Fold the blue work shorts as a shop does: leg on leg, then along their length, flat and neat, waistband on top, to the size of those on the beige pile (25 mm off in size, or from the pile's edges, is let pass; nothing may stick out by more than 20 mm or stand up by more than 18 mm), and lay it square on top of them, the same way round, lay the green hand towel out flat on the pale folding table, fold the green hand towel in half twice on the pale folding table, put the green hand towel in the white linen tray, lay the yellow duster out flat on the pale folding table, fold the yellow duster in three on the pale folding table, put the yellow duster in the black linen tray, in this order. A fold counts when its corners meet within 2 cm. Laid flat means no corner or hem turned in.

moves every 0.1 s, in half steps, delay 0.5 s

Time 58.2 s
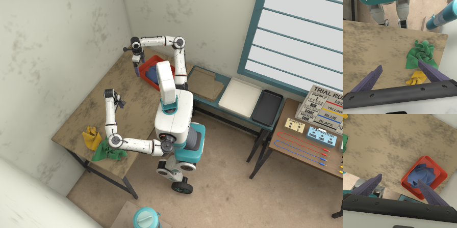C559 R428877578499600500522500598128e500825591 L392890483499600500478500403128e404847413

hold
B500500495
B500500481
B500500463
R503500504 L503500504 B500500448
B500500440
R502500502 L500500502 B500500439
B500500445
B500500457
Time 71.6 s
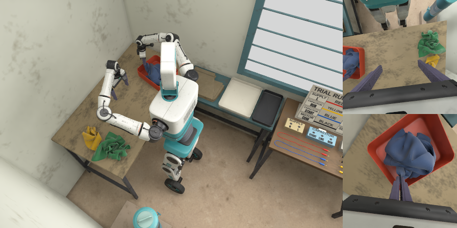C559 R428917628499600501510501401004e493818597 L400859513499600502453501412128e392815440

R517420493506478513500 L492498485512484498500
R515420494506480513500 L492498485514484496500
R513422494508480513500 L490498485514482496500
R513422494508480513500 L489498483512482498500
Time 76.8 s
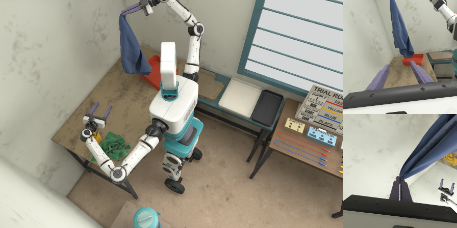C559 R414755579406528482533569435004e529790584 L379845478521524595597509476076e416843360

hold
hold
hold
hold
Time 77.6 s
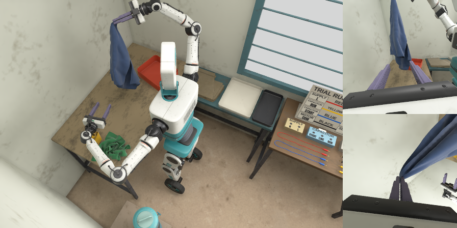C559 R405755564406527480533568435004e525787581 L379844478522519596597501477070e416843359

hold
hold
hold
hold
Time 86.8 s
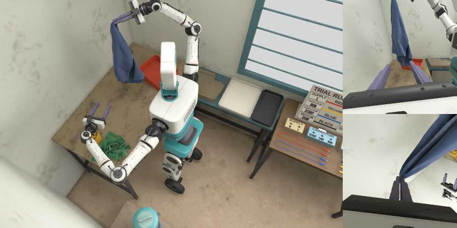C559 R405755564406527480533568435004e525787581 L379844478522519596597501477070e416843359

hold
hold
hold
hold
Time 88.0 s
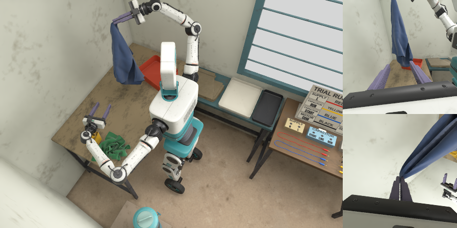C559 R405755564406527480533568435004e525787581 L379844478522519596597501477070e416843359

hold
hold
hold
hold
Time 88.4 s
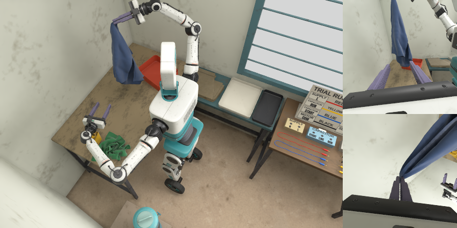C559 R405755564406527480533568435004e525787581 L379844478522519596597501477070e416843359

hold
hold
hold
hold
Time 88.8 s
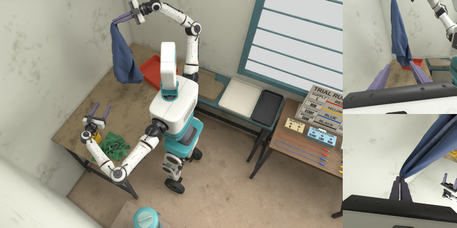C559 R405755564406527480533568435004e525787581 L379844478522519596597501477070e416843359

hold
hold
hold
hold
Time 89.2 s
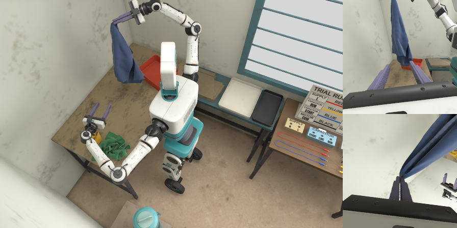C559 R405755564406527480533568435004e525787581 L379844478522519596597501477070e416843359

hold
hold
hold
hold
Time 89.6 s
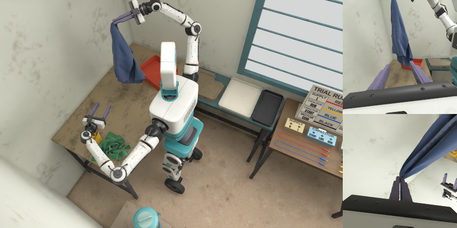C559 R405755564406527480533568435004e525787581 L379844478522519596597501477070e416843359

hold
hold
hold
hold
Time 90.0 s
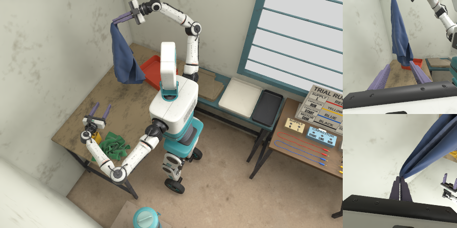C559 R405755564406527480533568435004e525787581 L379844478522519596597501477070e416843359

hold
hold
hold
hold
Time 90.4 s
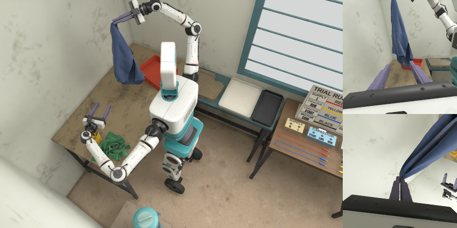C559 R405755564406527480533568435004e525787581 L379844478522519596597501477070e416843359

hold
hold
hold
hold
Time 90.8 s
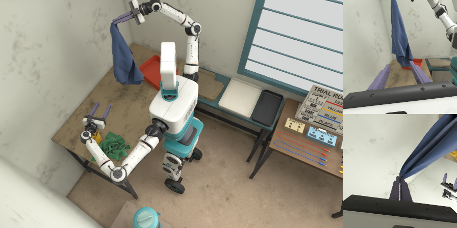C559 R405755564406527480533568435004e525787581 L379844478522519596597501477070e416843359

R502502502512496502500
R504506501527492502500
R506508501533492501500
R506506501534492499500
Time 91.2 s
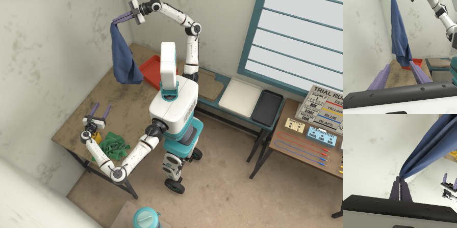C559 R405755564406527480533568435004e525787581 L379844478522519596597501477070e416843359

R504504499534492499500
R502506500535490501500
R504508501535490501500
R505508503532492499500
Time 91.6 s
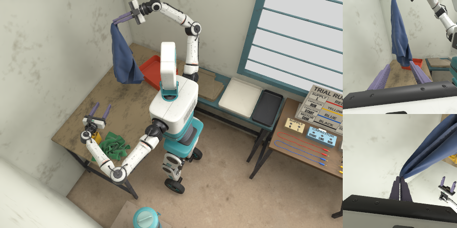C559 R405756564406529480535576445004e524787582 L379844478522519596597501477070e416843359

R504506501532492499500 L500498500
R504506501535492501500
R504504501535492501500 L500500500
R506504501532490499500
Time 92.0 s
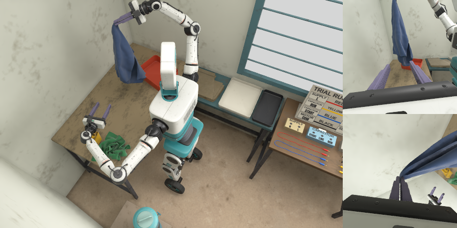C559 R406758564408534482538587469004e523786581 L379844478522519596597501477070e416843359

R505504503532490499500
R503506504535492501500
R504506501535492501500e496502503
R504504499533492501500
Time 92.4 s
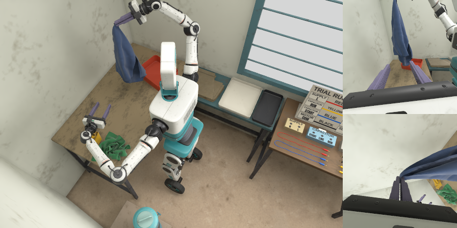C559 R407759565409538486539592494004e522786580 L379844478522519596597501477070e416843359

R505506503532492499500
R505504503534490499500
R504504501535490501500
R502504502533492501500
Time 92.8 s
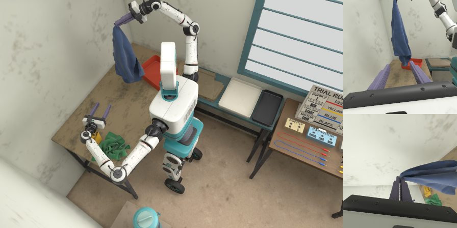C559 R408760566410542490539590520004e522785580 L379844478522519596597501477070e416843359

R503504504533492501500
R504504501535492501500
R504504501535492501500
R502504502532490499500
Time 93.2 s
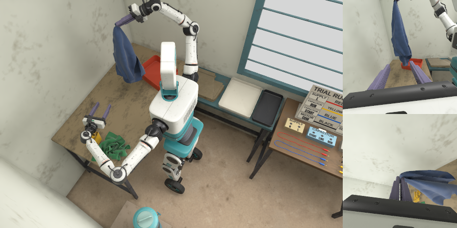C559 R409762566411544494538582544004e521785580 L379844478522519596597501477070e416843359

R502504502530488498500
R502504500530488498500
R504502499530488498500
R504502499530486498500
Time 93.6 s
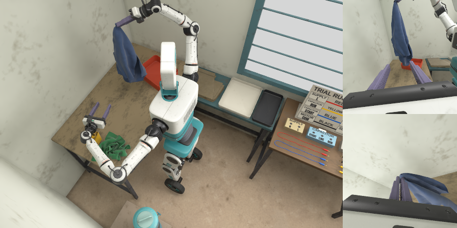C559 R409763567411545500534568565004e522785580 L379844478522519596597501477070e416843359

R502504502530486498500
R502504502528486498500
R504504501528486498500
R504504499530486498500
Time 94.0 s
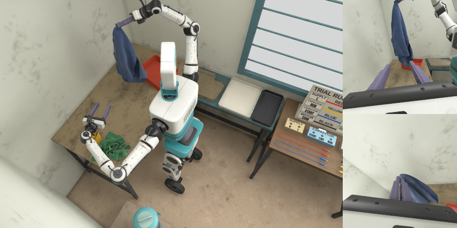C559 R410764567411546502528550582004e522785579 L379844478522519596597501477070e416843359

R504504499530488498500
R502502500530488498500
R504502499530486498500
R504502499528486498500
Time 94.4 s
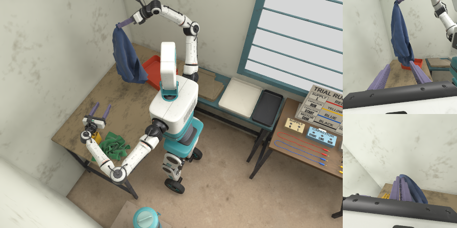C559 R410765567412547503520531593004e522785580 L379844478522519596597501477070e416843359

R502502502528486498500
R502502502530486498500
R502504502530488498500
R504504499530488498500
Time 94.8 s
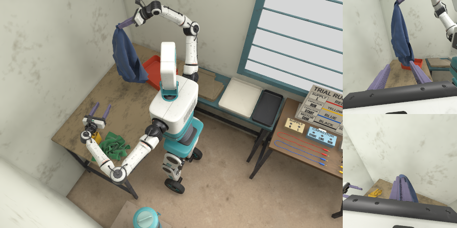C559 R411766567413549505511509599004e522785580 L379844478522519596597501477070e416843359

R504502499530486498500
R502500500530486498500e495504505
R502502502528486498500
R502504502528486498500
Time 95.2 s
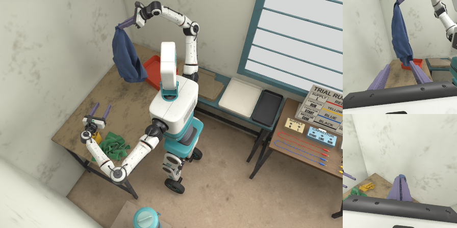C559 R411766567413549507500487599004e521785580 L379844478522519596597501477070e416843359

R502502500530486498500
R502502500530488498500
R502502500528488498500
R504500499526488498500
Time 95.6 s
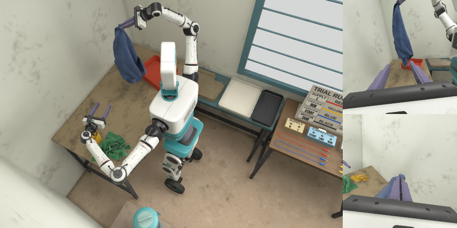C559 R412767567414550509489465593004e521786581 L379844478522519596597501477070e416843359

R502500500518492499500
hold
hold
hold
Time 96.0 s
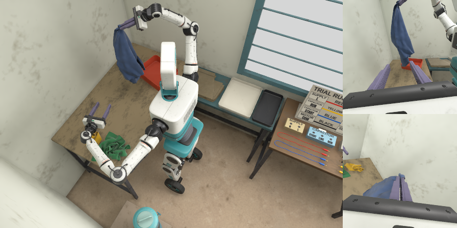C559 R412768567414550511480447582004e521786581 L379844478522519596597501477070e416843359

R502498500
hold
hold
hold
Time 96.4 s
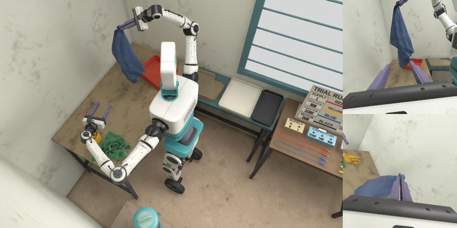C559 R412768567414549512475439575004e521786581 L379844478522519596597501477070e416843359

hold
hold
hold
hold
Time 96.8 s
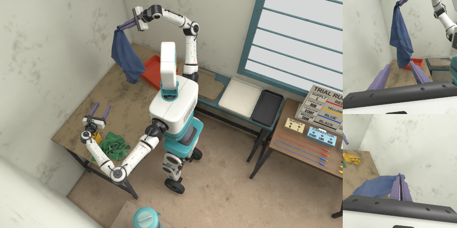C559 R412768567414549512475439575004e522786581 L379844478522519596597501477070e416843359

hold
hold
hold
hold
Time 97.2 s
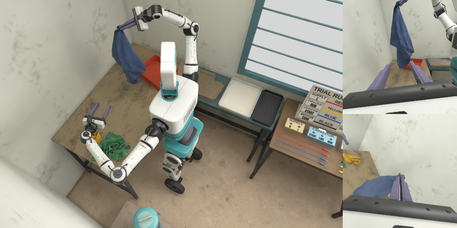C559 R413768567414549512475439575004e522786581 L379844478522519596597501477070e416843359

hold
hold
hold
hold
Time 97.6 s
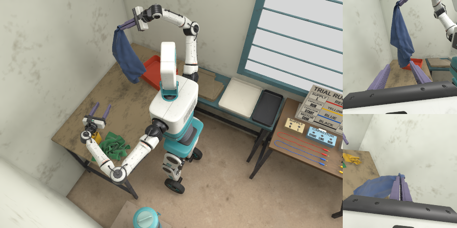C559 R413768567414549512475439575004e522786581 L379844478522519596597501477070e416843359

hold
hold
hold
hold
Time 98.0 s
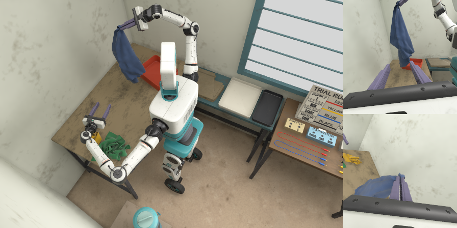C559 R412768567414549512475439575004e522786581 L379844478522519596597501477070e416843359

hold
hold
hold
hold
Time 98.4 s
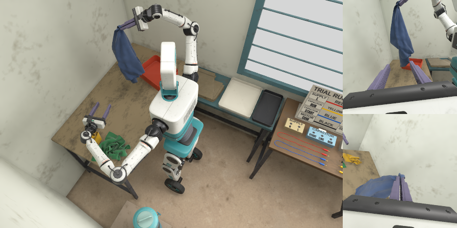C559 R412768567414549512475439575004e522786581 L379844478522519596597501477070e416843359

hold
hold
hold
hold
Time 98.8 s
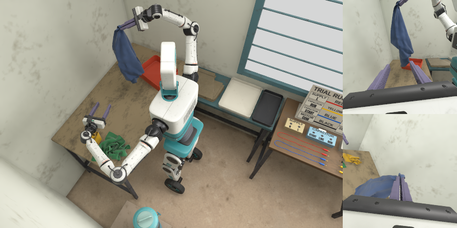C559 R412768567414549512475439575004e522786581 L379844478522519596597501477070e416843359

hold
hold
hold
hold
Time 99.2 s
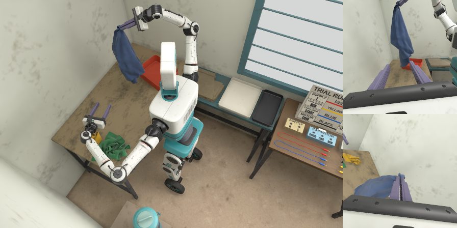C559 R412768567414549512475439575004e522786581 L379844478522519596597501477070e416843359

hold
hold
hold
hold
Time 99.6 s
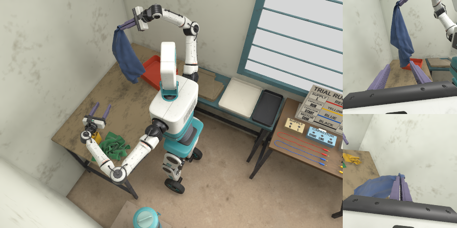C559 R412768567414549512475439575004e522786581 L379844478522519596597501477070e416843359

hold
hold
hold
hold
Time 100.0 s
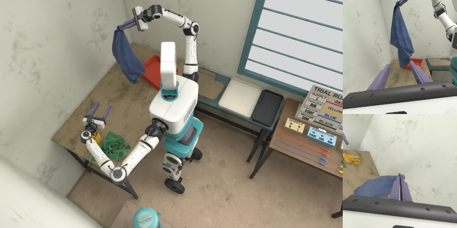C559 R412768567414549512475439575004e522786581 L379844478522519596597501477070e416843359

hold
hold
hold
hold
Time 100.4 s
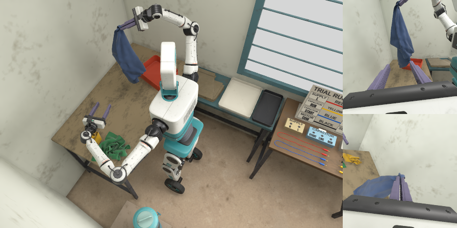C559 R412768567414549512475439575004e522786581 L379844478522519596597501477070e416843359

hold
hold
hold
hold
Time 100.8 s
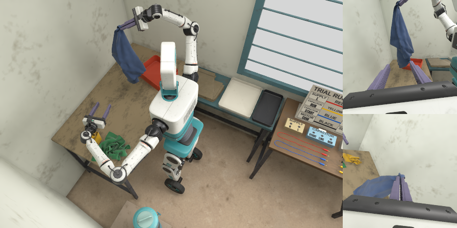C559 R412768567414549512475439575004e522786581 L379844478522519596597501477070e416843359

hold
hold
hold
hold
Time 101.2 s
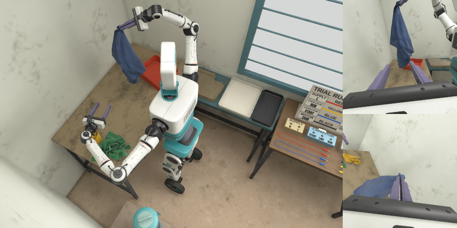C559 R412768567414549512475439575004e522786581 L379844478522519596597501477070e416843359

hold
hold
hold
hold
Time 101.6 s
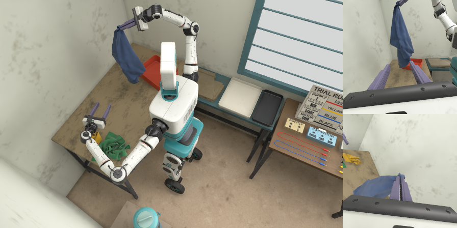C559 R412768567414549512475439575004e522786581 L379844478522519596597501477070e416843359

hold
hold
hold
hold
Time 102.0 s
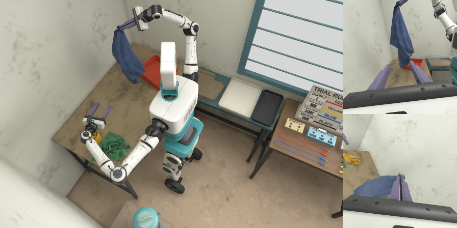C559 R412768567414549512475439575004e522786581 L379844478522519596597501477070e416843359

hold
hold
hold
hold
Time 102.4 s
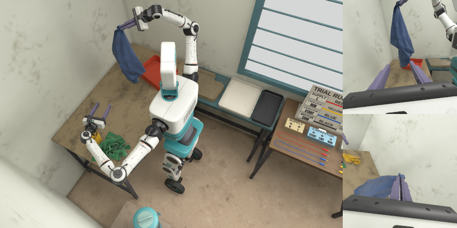C559 R412768567414549512475439575004e522786581 L379844478522519596597501477070e416843359

hold
hold
hold
hold
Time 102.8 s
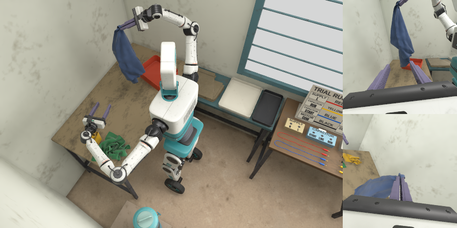C559 R412768567414549512475439575004e522786581 L379844478522519596597501477070e416843359

R503500495508492499500
R505502491518486497500
R507504491520484497500
R509502491520484499500
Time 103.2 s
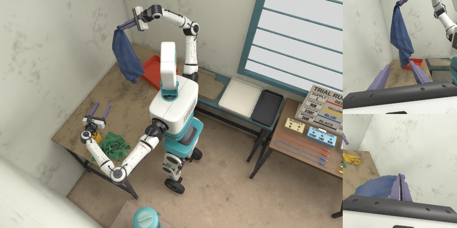C559 R412768567414549512475439575004e522786581 L379844478522519596597501477070e416843359

R509502491520482499500
R508502489520482497500
R506504489520484497500
R506504489520484497500
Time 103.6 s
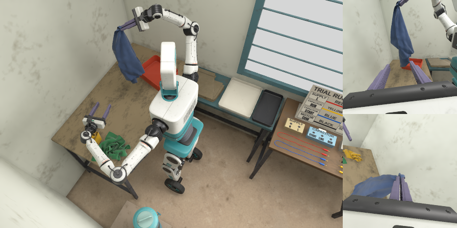C559 R413769566414550510468433567004e522787582 L379844478522519596597501477070e416843359

R509502491520484497500
R509502491520484499500
R509504491520484499500
R509504491520484497500
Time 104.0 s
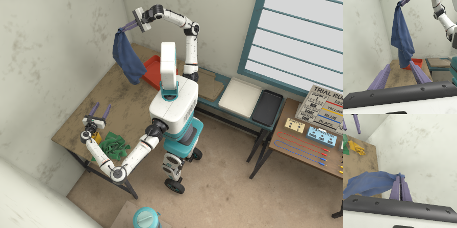C559 R415770564414550506459424551004e522788583 L379844478522519596597501477070e416843359

R509502491520484497500
R506502489518484497500
R506504489518482497500
R509504491520482499500e493506507
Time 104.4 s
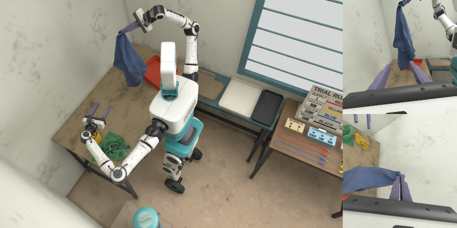C559 R417771561414551503453419534004e523789584 L379844478522519596597501477070e416843359

R509504491520484499500
R509504491518484497500
R508504489518484497500
R508502489520484497500
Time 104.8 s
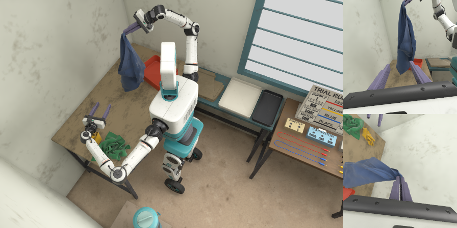C559 R418772559415553500447417516004e523789584 L379844478522519596597501477070e416843359

R509504491520484497500
R507504491518484497500
R503502495510490499500
hold
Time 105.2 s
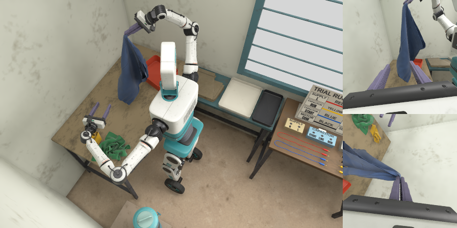C559 R420773557417555498445417497004e522790585 L379844478522519596597501477070e416843359

R502498500500500502500
hold
hold
hold
